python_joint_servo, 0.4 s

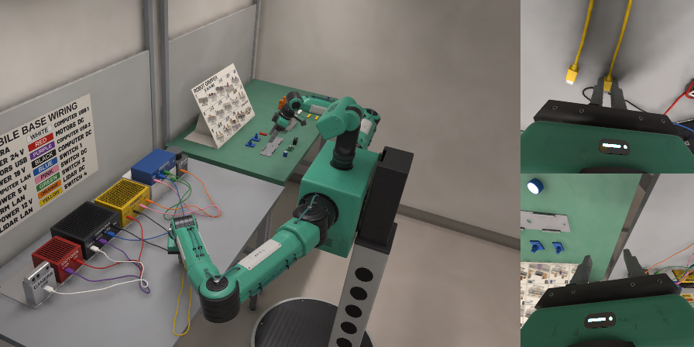R joints 117 93 -103 124 92 -79 12, 469 -449 175, 38 14 -91, -34 94 0, 60. L joints 81 75 -92 122 86 -66 -14, 485 317 15, 14 -26 -96, 88 48 0, 14. Torso joints 547. Base. Camera -148 1388 1178, 28 -80 -53, -92 -39 9
right.servo_j([2.047, 1.626, -1.794, 2.162, 1.606, -1.381, 0.201])
right.gripper.move(0.060)
left.servo_j([1.411, 1.303, -1.600, 2.131, 1.509, -1.145, -0.251])
left.gripper.move(0.014)
torso.move(0.547)
base.move(0.000, 0.000, 0.000)

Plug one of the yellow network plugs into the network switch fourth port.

right.servo_j([2.047, 1.625, -1.795, 2.161, 1.606, -1.380, 0.200])
left.servo_j([1.479, 1.259, -1.534, 2.145, 1.556, -1.245, -0.124])
left.gripper.move(0.000)
base.move(0.000, 0.000, -0.001)
